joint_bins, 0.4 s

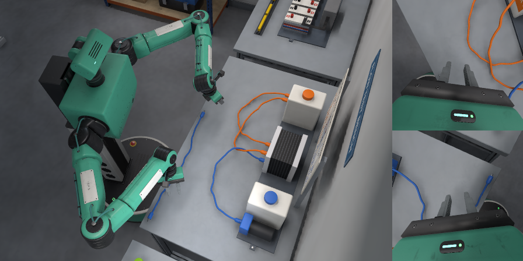R joints 108 61 -109 134 -101 98 -41, 446 -324 142, 15 -36 -92, -92 -38 0, 32. L joints 92 40 -91 118 71 -101 121, 547 190 143, 29 27 -92, 70 -71 1, 32. Torso joints 630. Base. Camera 748 -791 1564, -17 48 -86, 97 22 -7

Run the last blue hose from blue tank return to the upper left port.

121 172 115 149 115 136 162 75 135 116 101 144 146 127 215 75 128 128 128 128
